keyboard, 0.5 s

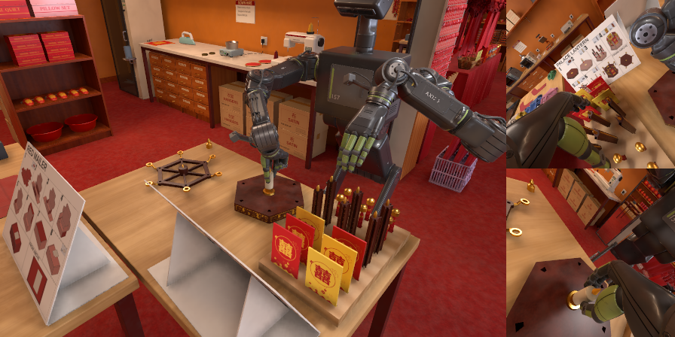R 54 555 908, 0 100 0, 35 0 94, 23, tips 15 27 125, 24 66 126, 7 64 126, -10 40 66, -22 39 59. L 258 387 730, 0 100 0, 68 0 73, 96, tips 15 12 123, 21 -106 124, 4 -106 125, -13 -107 122, -28 -104 102. Base. Camera 626, 0 50 87, 100 0 0

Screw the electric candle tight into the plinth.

R> e15 x18 thumb 3 22 -10 index -2 -16 -5 middle -2 -10 -5 ring 0 0 -4 little 1 0 -3
